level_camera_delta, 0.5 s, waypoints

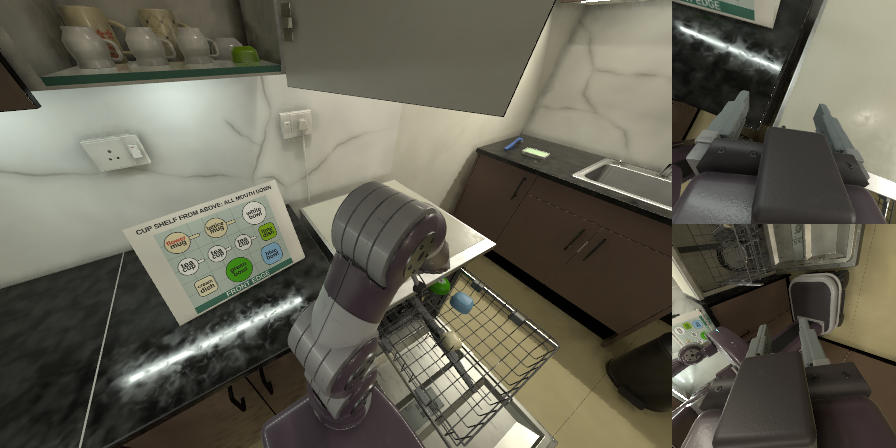R 503 616 -260, -34 71 61, 35 70 -62, 42. L 87 506 421, -49 72 49, 74 4 68, 94. Base. Head 60 40. Camera 1488, 0 64 77, 100 0 0

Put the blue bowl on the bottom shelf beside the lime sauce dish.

R500500500 L667563476507562494500 B500500500 E500500
